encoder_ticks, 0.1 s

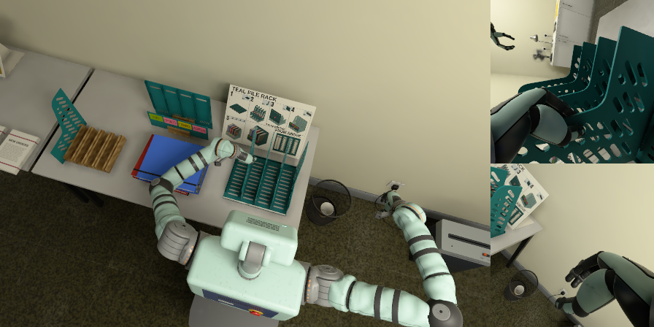R joints 38 125 -39 123 112 -45 41, 392 -421 385, 0 0 -100, 100 0 0, 27, tips 12 20 105, 18 59 105, 3 59 105. L joints 42 42 -37 91 -114 62 84, 534 115 178, 52 -16 -84, 19 98 -7, 0, tips 13 -32 104, 18 -43 104, 3 -41 105. Torso joints 301. Base. Camera -137 20 1523, 43 7 -90, 27 -96 5
2484,3476,1605,3451,3318,1532,2510,27,12,20,105,18,59,105,3,59,105,2527,2529,1624,3083,755,2752,3006,0,13,-32,104,18,-43,104,3,-41,105,301,0,0,2048

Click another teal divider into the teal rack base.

2481,3470,1610,3447,3317,1525,2515,27,12,19,105,18,59,106,4,59,106,2517,2522,1621,3070,758,2739,2989,0,14,-49,97,17,-33,100,4,-34,100,300,0,0,2048
